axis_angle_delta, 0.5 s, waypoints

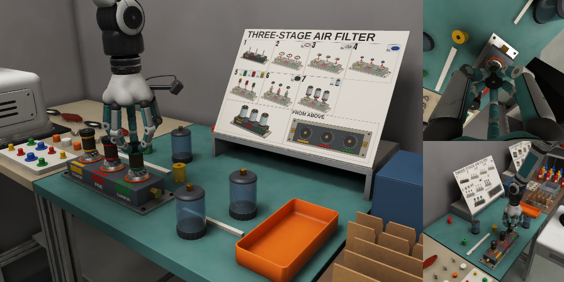R 382 -13 129, 0 0 -100, -94 33 -1, 31, tips 0 -23 147, 22 -7 146, 14 19 146, -13 19 146, -22 -7 147. Base. Camera -79 -615 391, 72 61 -33, 64 -77 -3

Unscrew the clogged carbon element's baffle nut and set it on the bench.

rotation: 0.01 0.07 -1.00 5.4; gripper: 3.5; thumb: 0.0 -0.2 0.0; index: 0.3 0.0 -0.1; middle: 0.2 0.1 0.0; ring: -0.1 0.2 0.0; little: -0.2 -0.1 0.0
base: 0.0 0.0 0.0
